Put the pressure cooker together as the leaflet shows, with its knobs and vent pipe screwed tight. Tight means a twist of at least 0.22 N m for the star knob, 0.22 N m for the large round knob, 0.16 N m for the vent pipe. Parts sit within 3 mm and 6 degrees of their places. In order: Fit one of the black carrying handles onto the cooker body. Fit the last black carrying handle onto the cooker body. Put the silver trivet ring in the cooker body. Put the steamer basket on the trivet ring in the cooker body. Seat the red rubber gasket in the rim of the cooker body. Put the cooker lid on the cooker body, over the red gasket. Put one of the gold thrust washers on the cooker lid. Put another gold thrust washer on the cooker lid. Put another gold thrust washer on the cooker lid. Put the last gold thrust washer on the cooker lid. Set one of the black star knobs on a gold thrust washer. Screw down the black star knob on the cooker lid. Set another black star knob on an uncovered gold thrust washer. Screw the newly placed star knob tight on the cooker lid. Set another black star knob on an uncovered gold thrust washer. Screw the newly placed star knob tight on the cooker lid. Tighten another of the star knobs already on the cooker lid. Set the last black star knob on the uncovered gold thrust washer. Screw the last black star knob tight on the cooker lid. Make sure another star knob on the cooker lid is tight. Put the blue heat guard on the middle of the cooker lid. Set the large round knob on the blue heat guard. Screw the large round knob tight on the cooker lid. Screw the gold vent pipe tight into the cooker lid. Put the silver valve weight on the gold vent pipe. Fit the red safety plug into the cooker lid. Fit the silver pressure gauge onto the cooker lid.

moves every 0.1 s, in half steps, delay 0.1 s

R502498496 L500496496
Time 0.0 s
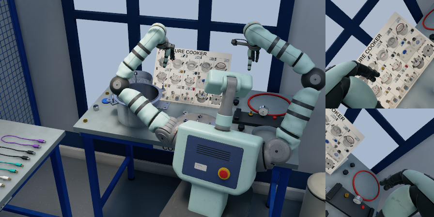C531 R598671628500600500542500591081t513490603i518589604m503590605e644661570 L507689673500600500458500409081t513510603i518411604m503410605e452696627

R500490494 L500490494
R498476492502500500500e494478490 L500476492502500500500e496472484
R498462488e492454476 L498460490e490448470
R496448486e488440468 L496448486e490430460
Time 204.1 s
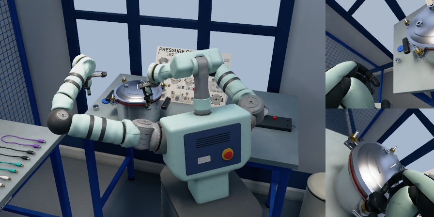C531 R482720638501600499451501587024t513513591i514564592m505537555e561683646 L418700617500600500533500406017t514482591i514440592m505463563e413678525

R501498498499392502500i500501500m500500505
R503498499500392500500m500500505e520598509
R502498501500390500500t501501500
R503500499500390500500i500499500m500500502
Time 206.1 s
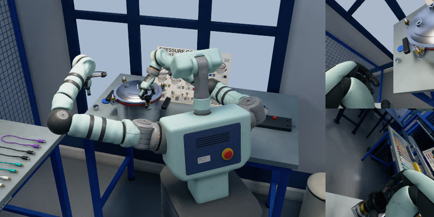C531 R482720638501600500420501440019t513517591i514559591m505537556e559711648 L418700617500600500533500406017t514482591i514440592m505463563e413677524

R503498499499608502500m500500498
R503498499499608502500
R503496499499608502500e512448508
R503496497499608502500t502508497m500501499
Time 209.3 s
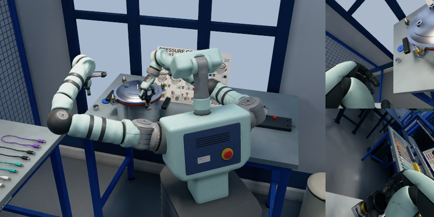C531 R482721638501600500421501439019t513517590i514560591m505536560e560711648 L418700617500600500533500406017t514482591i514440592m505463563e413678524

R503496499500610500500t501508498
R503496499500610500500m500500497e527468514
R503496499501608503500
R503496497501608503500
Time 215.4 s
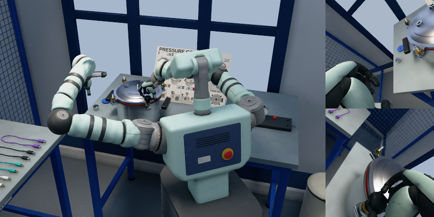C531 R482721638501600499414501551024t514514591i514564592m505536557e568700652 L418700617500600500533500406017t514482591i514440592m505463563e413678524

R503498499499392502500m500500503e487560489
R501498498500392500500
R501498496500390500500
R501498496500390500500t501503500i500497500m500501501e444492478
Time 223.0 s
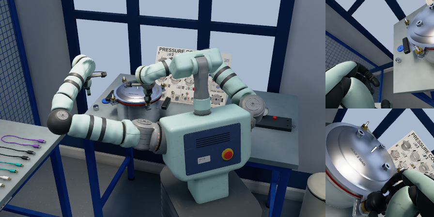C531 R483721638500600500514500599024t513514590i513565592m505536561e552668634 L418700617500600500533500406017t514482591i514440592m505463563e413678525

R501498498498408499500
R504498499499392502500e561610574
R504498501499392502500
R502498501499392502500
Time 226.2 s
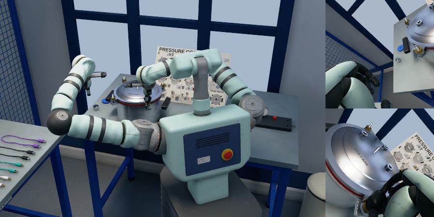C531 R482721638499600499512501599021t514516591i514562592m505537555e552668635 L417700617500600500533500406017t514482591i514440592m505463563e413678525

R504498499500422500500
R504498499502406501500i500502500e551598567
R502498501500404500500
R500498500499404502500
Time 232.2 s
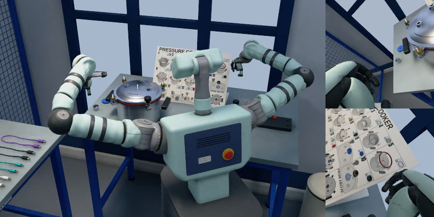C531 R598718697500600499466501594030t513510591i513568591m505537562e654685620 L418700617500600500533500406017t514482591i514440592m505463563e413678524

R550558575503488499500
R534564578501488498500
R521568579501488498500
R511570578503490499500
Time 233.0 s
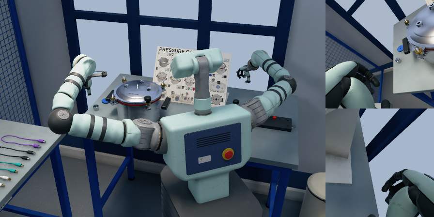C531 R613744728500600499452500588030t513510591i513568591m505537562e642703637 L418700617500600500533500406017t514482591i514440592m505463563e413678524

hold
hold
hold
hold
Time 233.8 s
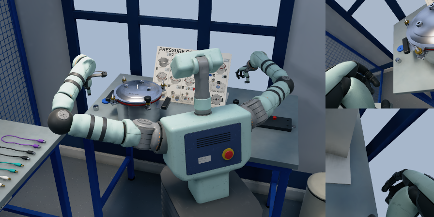C531 R612745729500600500451500587030t513510591i513568591m505537562e641704638 L418700617500600500533500406017t514482591i514440592m505463563e413678524

hold
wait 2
B502505496
B504513489
B507521482
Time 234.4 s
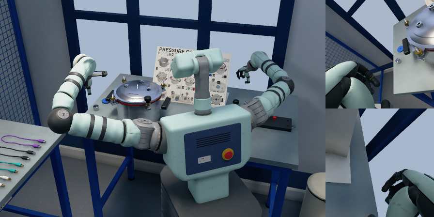C531 R613745728500600500452500588030t513510591i513568591m505537562e641704638 L418699618499600500532501405017t514482591i514440592m505463563e412678525

B511529476
B514537470
B516544464
B518550458
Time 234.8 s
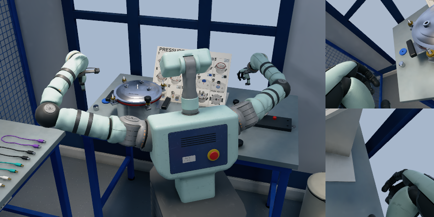C531 R612745723500600500459500591030t513510591i513568591m505537562e634704631 L409700629500600500524500403017t514482591i514440592m505463563e398678535

B520554454
B522558451
B523561448
B524563447
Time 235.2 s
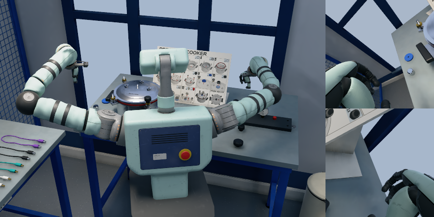C531 R612745712500600500473500596030t513510591i513568591m505537562e621705619 L398699648500600500510500401017t514482591i514440592m505463563e374678557

B525564446
B524564447
B523562448
B523559450
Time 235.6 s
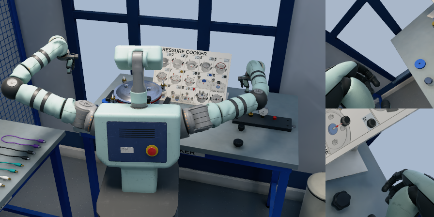C531 R609745701500600500489500599030t513510591i513568591m505537562e603705607 L387700673500600500494500400017t514482591i514440592m505463563e349678587

B521555453
B519550458
B516544463
B514538468
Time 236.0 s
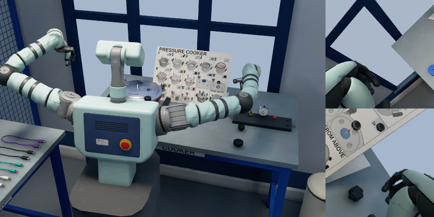C531 R606745692500600500503500600030t513510591i513568591m505537562e586705599 L382700696500600500480500402017t514482591i514440592m505463563e332678616

B511531474
B508523481
B505515488
hold
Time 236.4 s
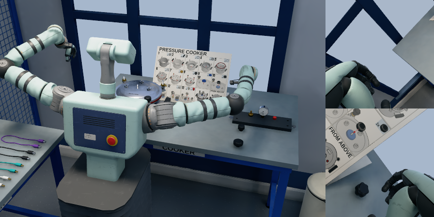C531 R603744687500600500510500599030t513510591i513568591m505537562e576704596 L380700707500600500473500404017t514482591i514440592m505463563e324678633

hold
hold
hold
hold
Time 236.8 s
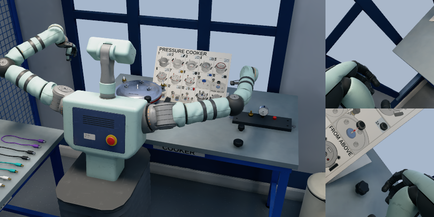C531 R604745686500600500511500599030t513510591i513568591m505537562e575704596 L381699707500600500472500404017t514482591i514440592m505463563e323677635

hold
R495500510
R492506523
R487514541
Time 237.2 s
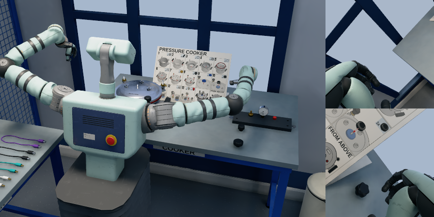C531 R603745689500600500511500599030t513510591i513568591m505537562e575705597 L381700707500600500472500404017t514482591i514440592m505463563e323678635

R483518555
R485514548
R489508532
R493502512
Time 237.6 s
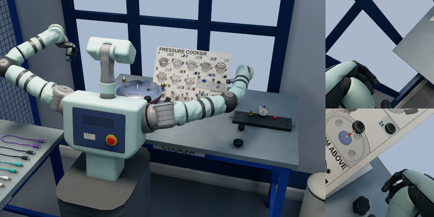C531 R600749699500600500511501599030t513510591i513568591m505537562e571708608 L381700708500600500472500404017t514482591i514440592m505463563e323678635

hold
R499496496
hold
R499500498
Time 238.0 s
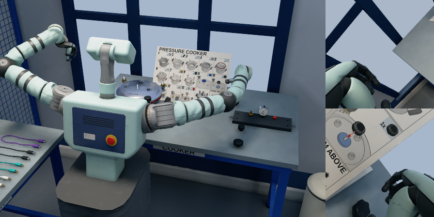C531 R600750700500600500511500599030t513510591i513568591m505537562e570709610 L381699707500600500472500404017t514482591i514440592m505463563e323677635

R499514498500502500500
R501528498
R501538498
R501544496
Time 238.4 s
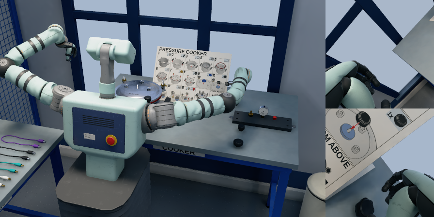C531 R600754700500600500512500599030t513510591i513568591m505537562e569710610 L381700708500600500472500404017t514482591i514440592m505463563e323678635

R499536496
R499522498t500502499i500497500
R498510499t500504499i500495500
R497502497t500505500i500495500
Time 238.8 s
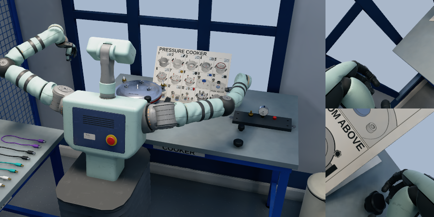C531 R601762700500600500512500599028t513511591i513567591m505537562e569714611 L381700708500600500472500404017t514482591i514440592m505463563e323678635

Rt501505500i501495500
Ri501495500
Ri501495500
Rt500498500i500499500
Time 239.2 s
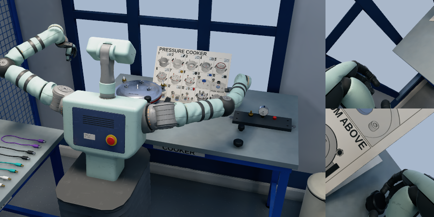C531 R600762700500600500512500599020t514516591i514561592m505537562e569715610 L381700707500600500472500404017t514482591i514440592m505463563e323678635

Rt499501500i500498499m500500499
Rt500505499i501495498m500500497
Rt500507498i501494497
Ri501494498m500500497
Rt501508498i501491498m500500497
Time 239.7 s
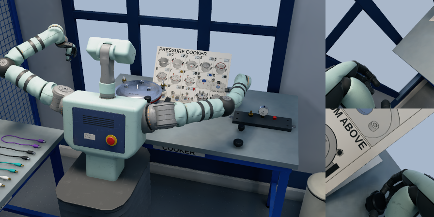C531 R600762700500600500512500599019t513516590i514559591m505537560e569715610 L381700708500600500472500404017t514482591i514440592m505463563e323678635

R499496496
Ri501491497m500500497
hold
hold
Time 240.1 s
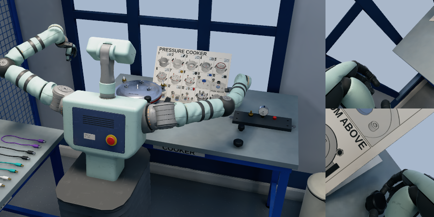C531 R600762700500600500512500599019t514517591i514560592m505537557e569715610 L381700707500600500472500404017t514482591i514440592m505463563e323678635

R499482496t500507498m500500498
R499464498
R499448498
R497434497m500501499
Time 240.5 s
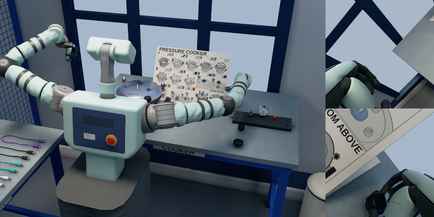C531 R601759700500600500512500599019t514517591i514560592m505537554e569713610 L381700708500600500472500404017t514482591i514440592m505463563e323678635

R497416497
R499400498
R496392499
R491392496e491446513
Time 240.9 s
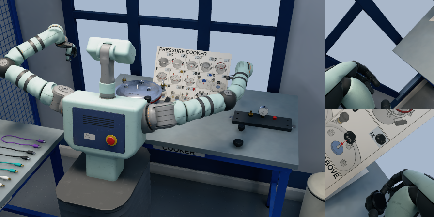C531 R601742700500600500512500599019t514517591i514560592m505538553e570706610 L381700707500600500472500404017t514482591i514440592m505463563e323678635

R474396497
R451404497
R428426496
R410450497
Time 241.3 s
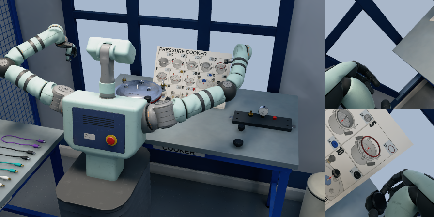C531 R595720700500600500512500599019t514517591i514560592m505538553e569695610 L381700708500600500472500404017t514482591i514440592m505463563e323677635

R398470498
R393484497
R391490498
R391492498
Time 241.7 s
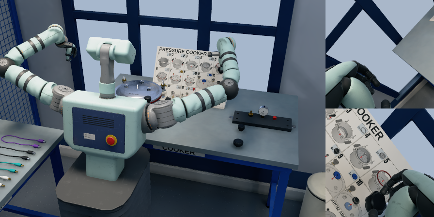C531 R574712700501600500512500599019t514517591i514560592m505538553e570691606 L381700708500600500472500404017t514482591i514440592m505463563e323677635

R391494498
R389496497
R389498497
R393500497
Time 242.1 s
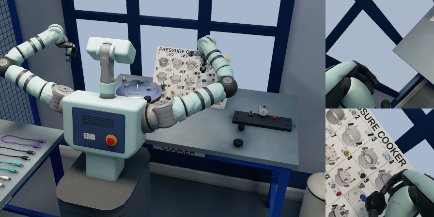C531 R550711699501600500512500599019t514517591i514559592m505538553e569689609 L381700708500600500472500404017t514482591i514440592m505463563e323677635

R393500497e477486536
R391502498
R393504497
R395506497
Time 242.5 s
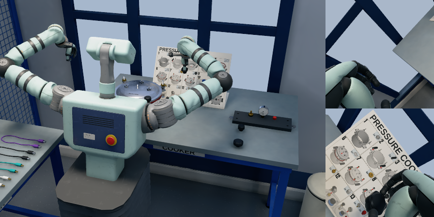C531 R526712699501600500512500599019t514517591i514559592m505538553e564686616 L381700708500600500472500404017t514482591i514440592m505463563e323677635

R395506497
R393506497
R393506497
R394504495
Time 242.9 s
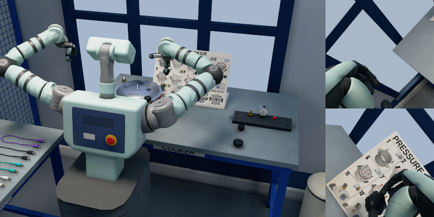C531 R502714699501600500512500599019t514517591i514559592m505538553e555683627 L381700708500600500472500404017t514482591i514440592m505463563e323677635

R394500495
R395498497
R395496497
R395494497
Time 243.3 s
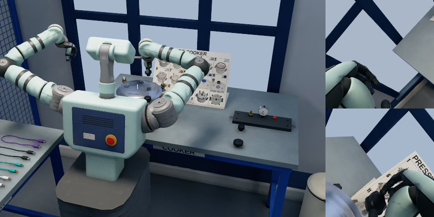C531 R478715699501600499512500599019t514517591i514559592m505538553e540680638 L381700708500600500472500404017t514482591i514440592m505463563e323677635

R399492496
R405490494
R428490496
R455492496
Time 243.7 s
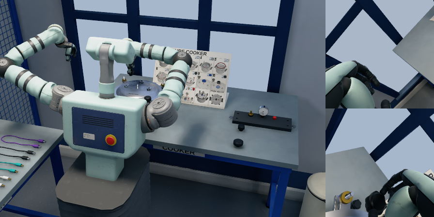C531 R455714699501600499512501599019t514517591i514559592m505538553e521675645 L380700708500600500472500404017t514482591i514440592m505463563e323677635

R482494497t499507497
R498496499502500501500
hold
hold
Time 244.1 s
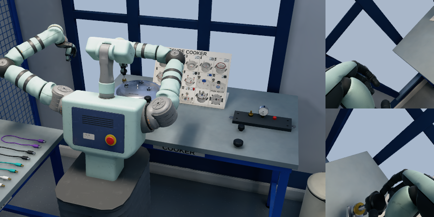C531 R449714699500600500512500599019t514517591i514560592m505538553e515674646 L381700708500600500472500404017t514482591i514440592m505463563e323677635

hold
hold
R503496497
R505496496
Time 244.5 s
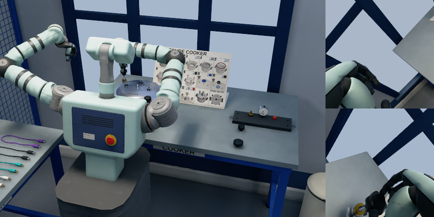C531 R449714699500600500512500599019t513517591i514560592m505538553e515674646 L380700708500600500472500404017t514482591i514440592m505463563e323677635

hold
hold
hold
R501498498499500504500
R501500498499500511500
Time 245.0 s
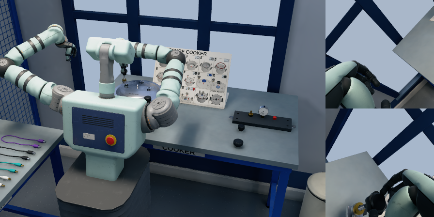C531 R449714699500600500512500599019t513517591i514560592m505538553e516674646 L381700708500600500472500404017t514482591i514440592m505463563e323677635

R501502496498500513500
R501504496498500509500
R499508496498500507500
R499508498
